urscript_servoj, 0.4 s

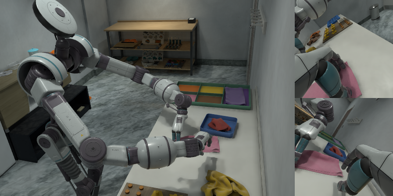R joints 66 33 -56 66 113 -45 -68, 841 -95 90, 18 40 -90, 36 82 44, 40, tips 21 28 153, 30 88 155, 6 88 154. L joints 67 33 -68 82 90 -63 -58, 680 49 22, 0 0 -100, 6 100 0, 64, tips 21 -15 153, 30 -100 155, 6 -100 155. Torso joints 531. Base. Camera 842 -1306 1024, -21 87 -45, 98 20 -7
servoj([1.1447, 0.5727, -0.9791, 1.1572, 1.9687, -0.7865, -1.1859]) # right
rq_move(170) # right
set_thumb([0.021, 0.028, 0.153]) # right
set_index([0.030, 0.088, 0.155]) # right
set_middle([0.006, 0.088, 0.154]) # right
servoj([1.1719, 0.5801, -1.1822, 1.4354, 1.5749, -1.1000, -1.0088]) # left
rq_move(117) # left
set_thumb([0.021, -0.015, 0.153]) # left
set_index([0.030, -0.100, 0.155]) # left
set_middle([0.006, -0.100, 0.155]) # left
set_torso([0.531])
set_base([0.000, 0.000, 0.0000])

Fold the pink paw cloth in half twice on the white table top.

servoj([1.1432, 0.5783, -0.9794, 1.1689, 1.9658, -0.7827, -1.1798]) # right
rq_move(169) # right
set_thumb([0.022, 0.028, 0.152]) # right
servoj([1.1668, 0.5856, -1.1831, 1.4457, 1.5714, -1.0964, -1.0031]) # left
rq_move(119) # left
set_thumb([0.022, -0.016, 0.153]) # left
set_base([0.000, 0.000, -0.0002])
